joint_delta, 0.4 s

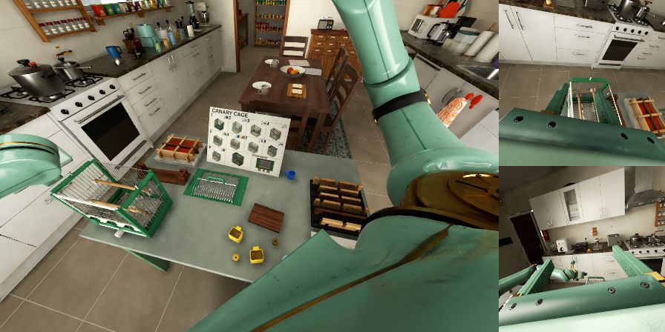R joints 75 59 -27 119 -91 49 -11, 438 -166 733, 52 85 6, 85 -53 4, 110. L joints 84 37 -86 97 62 -108 -54, 623 257 374, 71 41 -57, 50 -86 1, 50. Torso joints 438. Base. Head -33 47. Camera 103 -43 695, 57 -36 -74, -54 -84 0

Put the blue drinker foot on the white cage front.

R352526571505782302478500 L501500501500501499500500 B500500500
